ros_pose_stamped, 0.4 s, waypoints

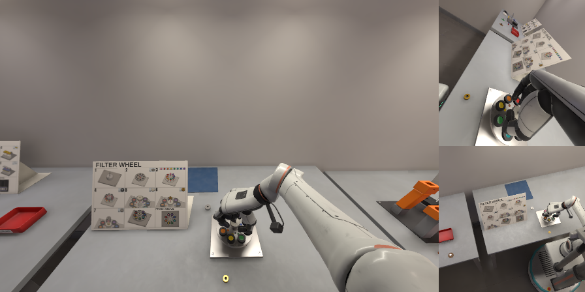R 375 91 94, 1 0 -100, 35 94 0, 14, tips 24 41 154, 25 92 157, 8 62 105, -14 57 93, -31 55 84. Base. Camera 31 154 629, 88 -2 -47, -3 -100 0
pose: {position: {x: 0.3745, y: 0.0908, z: 0.0935}, orientation: {x: 0.179, y: 0.984, z: 0.000, w: 0.008}}
gripper: {position: 0.0143}
thumb: {thumb_x: 0.0241, thumb_y: 0.0414, thumb_z: 0.1544}
index: {index_x: 0.0246, index_y: 0.0920, index_z: 0.1565}
middle: {middle_x: 0.0084, middle_y: 0.0620, middle_z: 0.1047}
ring: {ring_x: -0.0139, ring_y: 0.0567, ring_z: 0.0935}
little: {little_x: -0.0306, little_y: 0.0553, little_z: 0.0842}
base: {forward: 0.0000, left: 0.0000, turn_left: 0.000}

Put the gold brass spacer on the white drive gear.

pose: {position: {x: 0.3104, y: 0.1111, z: 0.0557}, orientation: {x: -0.067, y: 0.998, z: 0.002, w: 0.000}}
gripper: {position: 0.0139}
thumb: {thumb_x: 0.0241, thumb_y: 0.0410, thumb_z: 0.1549}
index: {index_x: 0.0246, index_y: 0.0909, index_z: 0.1562}
middle: {middle_x: 0.0083, middle_y: 0.0623, middle_z: 0.1051}
ring: {ring_x: -0.0139, ring_y: 0.0577, ring_z: 0.0939}
little: {little_x: -0.0297, little_y: 0.0551, little_z: 0.0841}
base: {forward: 0.0001, left: 0.0001, turn_left: 0.000}
